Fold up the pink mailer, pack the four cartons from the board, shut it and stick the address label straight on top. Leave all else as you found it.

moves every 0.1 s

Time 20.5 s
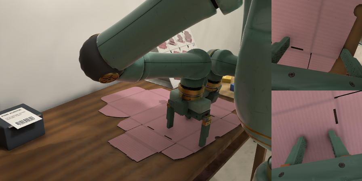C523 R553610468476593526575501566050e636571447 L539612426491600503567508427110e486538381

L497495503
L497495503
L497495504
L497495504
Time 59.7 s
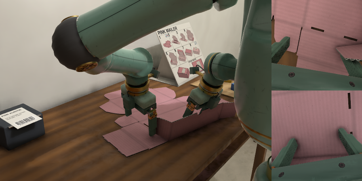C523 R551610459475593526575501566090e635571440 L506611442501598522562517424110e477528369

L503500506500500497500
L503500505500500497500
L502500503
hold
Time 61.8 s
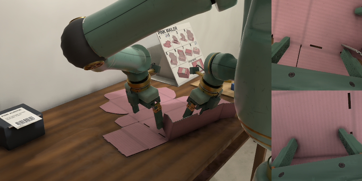C523 R551610459475593526575501566090e635571440 L513611449514597520563508422110e480530376

L507500501499501499500
L506501501499500498500
L506501501e500499503
L506501500500500498500e500499502
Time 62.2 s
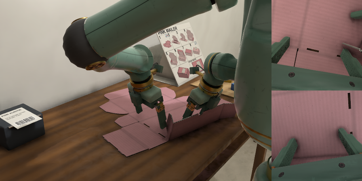C523 R551610459475593526575501566090e635571440 L515611449515597519562506422110e480530377

L506501500
L506501499500500498500
L506501499
L506501499
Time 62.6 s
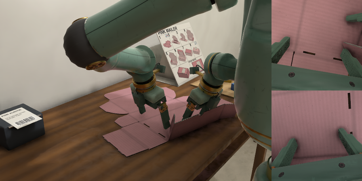C523 R551610459475593526575501566090e635571440 L518611449517596520562505422110e480530378

L506501498499501499500
L506500498
L505501498499501499500
L506501498499500499500
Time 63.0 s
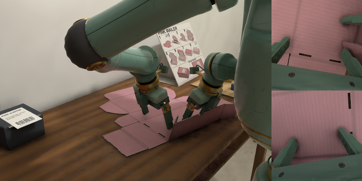C523 R551610459475593526575501566090e635571440 L520611448519596519561503421110e481531378

L504501499499500499500
L502500500
hold
hold
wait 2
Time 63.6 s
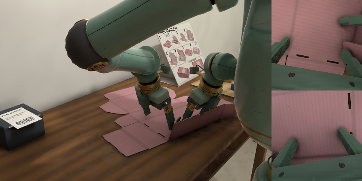C523 R551610459475593526575501566090e635571440 L522611448519596518561502421110e481531378

L491498510498496501500
L482496520496492502500
L479495524495489503500
L480495522496488503500
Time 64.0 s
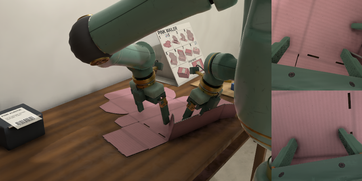C523 R551610459475593526575501566090e635571440 L516610454515598515569500427110e482529384

L481495519497486503500
L483496516497485503500
L484496514498483503500
L485496512498483502500
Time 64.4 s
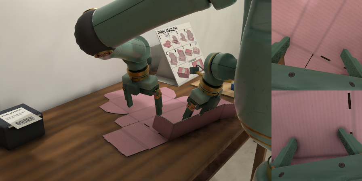C523 R551610459475593526575501566090e635571440 L510608461508599513583501444110e483527389

L486496512498483502500
L486496512498482503500
L486496512499482503500
L486496511499483502500
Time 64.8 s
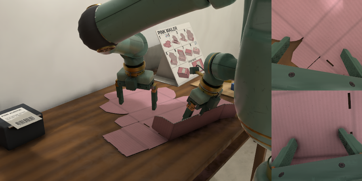C523 R551610459475593526575501566090e635571440 L504606467502599512594503467110e484526393

L486497511499483501500
L488499511500482501500
L488500510501482500500
L488500510501483500500
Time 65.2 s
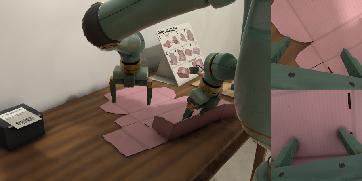C523 R551610459475593526575501566090e635571440 L499606471498599512600503492110e486525397

L489500509501483499500
L489501509502482499500e503497506
L489502509502482499500e503498506
L489501510502483499500
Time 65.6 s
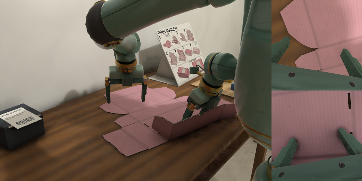C523 R551610459475593526575501566090e635571440 L495606476496599513598502518110e487524399

L489501509501483499500
L488500509501482500500
L488501509502482500500
L488501509502482499500
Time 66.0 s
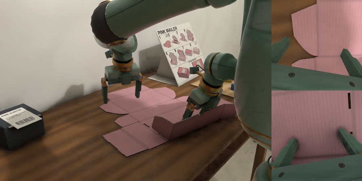C523 R551610459475593526575501566090e635571440 L491606480494599513592501539110e490525402

L489502509502483499500
L490501509502484499500
L493501505501490500500
L497500502500496500500
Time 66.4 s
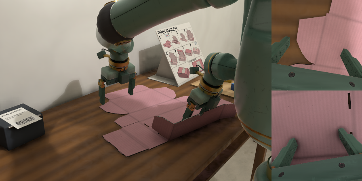C523 R551610459475593526575501566090e635571440 L487606484492599514579498561110e492525405

hold
hold
hold
R500512497 L498501499 B500500499
R498512496499498499500 L496501496500499500500 B500500496
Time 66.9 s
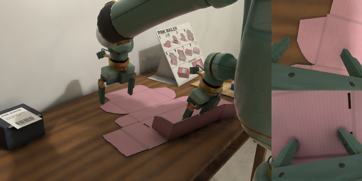C523 R551610459475593527575501566090e635571440 L487606484491599514579498561110e492525405

R497512495 L494501493500498500500 B500500492
R495512493499497499500 L492500491500498500500 B500500489
R494512492499496499500 L490500489500497500500 B500500486
R492512491499496498500 L489500487500496500500 B500500484
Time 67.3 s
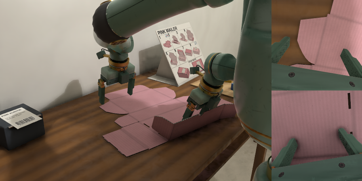C523 R551610459475593527575501566090e635571439 L486606484491599514579498562110e490525405

R491512491498495498500 L488501484500496500500 B500500481
R490512490498495499500 L486501483500496500500 B500500479
R490512489499495499500 L485501482500496499500e487495485 B500500478
R490512489499495499500 L485500482500496499500 B500500477
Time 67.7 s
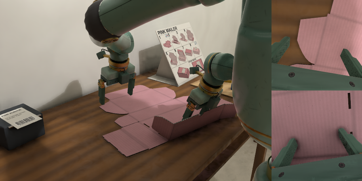C523 R551610459475593527575501566090e634571437 L487606484491599514579498562110e485524405

R489512489499494499500 L484500481500495500500 B500500477
R489512489499494499500 L484501481499495500500 B500500477
R489512489499495499500 L485501481499496500500 B500500477
R490512489498495499500 L486501483500496500500 B500500478
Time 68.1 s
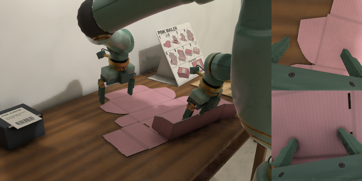C523 R551610459475593527575501566089e634570435 L487606484491599514579498561110e481523406

R491512490498495498500 L487501484500496500500 B500500480
R492512491499496498500 L488501485500496499500 B500500482
R493512492499496499500 L490500487500497499500 B500500484
R494512493499497499500 L491500490500497500500 B500500487
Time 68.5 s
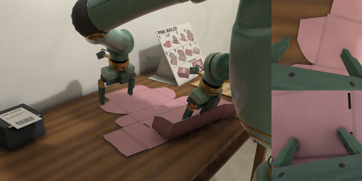C523 R551610459475593526575501566089e634570433 L487606484492599514579498561110e478522407

R496512494499497499500 L493500493 B500500490
R497512495e499500506 L494501495499499500500 B500500493
L497501497 B500500496
hold
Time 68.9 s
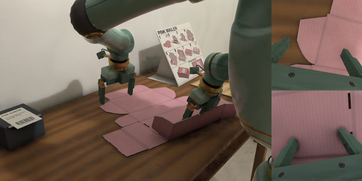C523 R551610459475593527575501566089e634570433 L487606484491599514579498561110e477522408

hold
hold
L498504502498500498500
L497507504496500497500
L497508506495500496500
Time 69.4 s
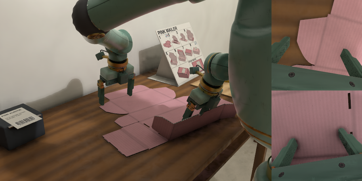C523 R551610459475593527575501566089e634570433 L486608484494599511579498561110e479523410

L497508505495501496500
L497508505495501496500
L497508505495500497500
L497509505495500497500
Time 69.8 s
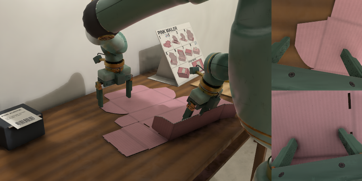C523 R551610459475593527575501566089e634570433 L485611486499600504579498561110e484525415

L498510504496500497500
L498510504496500497500
L498510503497500497500
L499507502
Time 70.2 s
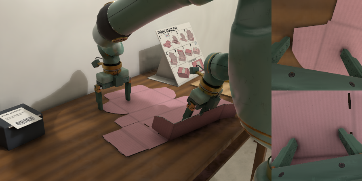C523 R551610459475593527575501566089e634570433 L485615488504600498579498561110e491527421

L500503500499500500500
hold
hold
hold
